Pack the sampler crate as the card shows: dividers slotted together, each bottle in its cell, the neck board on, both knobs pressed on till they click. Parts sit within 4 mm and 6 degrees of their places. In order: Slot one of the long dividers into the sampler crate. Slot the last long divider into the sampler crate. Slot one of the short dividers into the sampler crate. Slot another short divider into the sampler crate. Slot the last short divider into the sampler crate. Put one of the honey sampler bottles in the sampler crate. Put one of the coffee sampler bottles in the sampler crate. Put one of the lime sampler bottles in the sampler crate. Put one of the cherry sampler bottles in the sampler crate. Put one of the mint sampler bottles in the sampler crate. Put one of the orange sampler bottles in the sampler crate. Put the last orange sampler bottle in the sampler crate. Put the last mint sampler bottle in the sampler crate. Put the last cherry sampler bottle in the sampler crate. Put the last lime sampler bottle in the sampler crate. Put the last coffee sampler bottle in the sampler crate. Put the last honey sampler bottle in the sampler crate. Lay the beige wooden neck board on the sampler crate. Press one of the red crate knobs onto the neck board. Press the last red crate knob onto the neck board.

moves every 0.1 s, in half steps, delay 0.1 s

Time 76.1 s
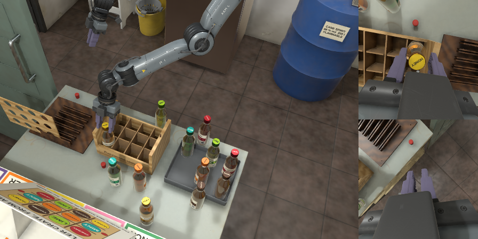C552 R418750545465591479447500585015e466697640 L444774448489595470407502538041e531691492

hold
L500486500
L500462500
L507444497500496500500
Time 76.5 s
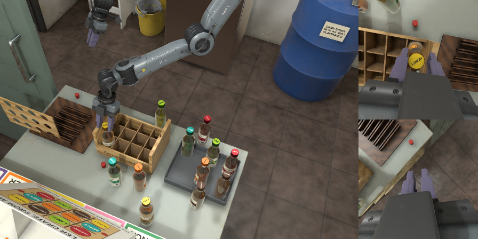C552 R418750545465591479447500585015e466697640 L443771448489595470407501538039e531691492

L515432493500490500500
L537438482500486500507
L569460469500482500500
L592482461500480500500
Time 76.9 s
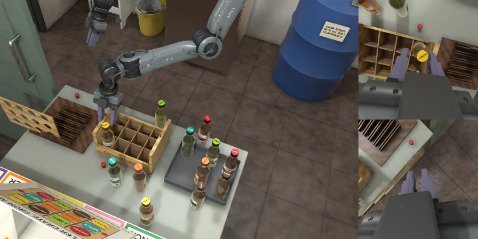C552 R418750545465591478447500585015e466697640 L449758445491595469405501530039e539694490

L600496461500480500500
L601504459500480500500
L601506459500482497500
L600504457498484499500
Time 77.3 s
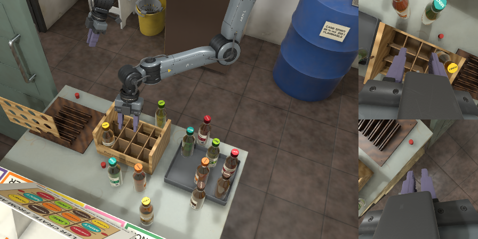C552 R418750545465591478447500585015e466697640 L474757435497595468401501514046e559700490

L599504455500482500500
L599506458500482500500
L596504459500482500500
L599502458498482499500
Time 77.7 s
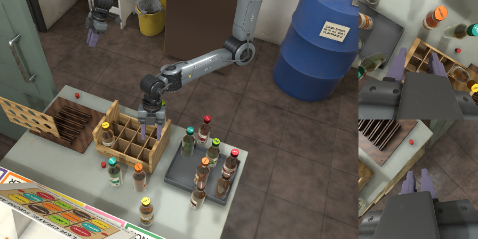C552 R418750545465591478447500585015e466697640 L493758427500595468400501503046e569702492

L599502458498482499500
L599504458500482500500
L598504457500484500500
L596504459498484499500e532500513
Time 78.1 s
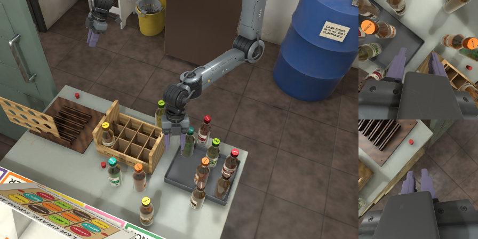C552 R418750545465591478447500585015e466697640 L518758416505595468401501487046e580703498

L598504460498482499500e529500511
L601504459500482500500e521500512
L600504461500482500500e513500512
L600504461500482500500
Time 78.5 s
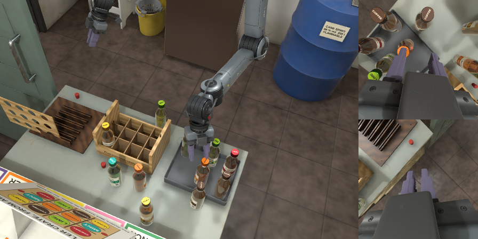C552 R418750545465591478447500585015e466697640 L538759408508594468403501476046e584703500

L598502460500482500500
L589502463498484499500
L574502469498488499500
L548500481500492500500
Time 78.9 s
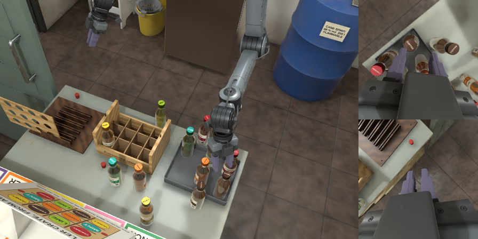C552 R418750545465591478447500585015e466697640 L558760400512594469407500464046e585703501

L521500491
hold
hold
hold
L497520500498500499500
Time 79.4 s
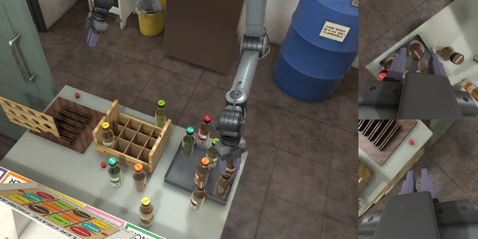C552 R418750545465591479447500585015e466697640 L563760398513594470408500461046e585703501

L496542502
L498546503
L497540500
L498538499
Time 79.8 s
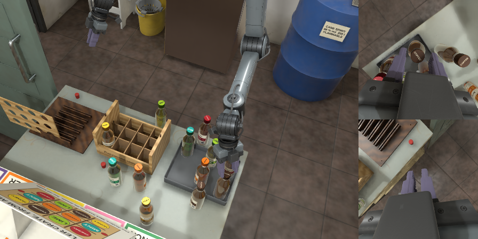C552 R418750545465591479447500585015e466697640 L562767399514594469408501461046e585703500

L500534500
L500520500
hold
L500500500
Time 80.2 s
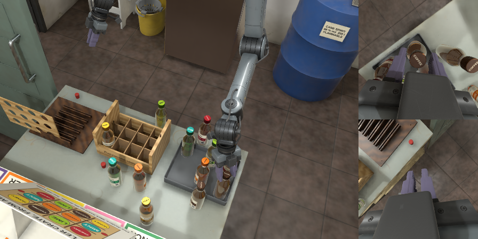C552 R418750545465591479447500585015e466697640 L562774398514594469408501461046e584703499

L500500500500500500472
hold
hold
hold
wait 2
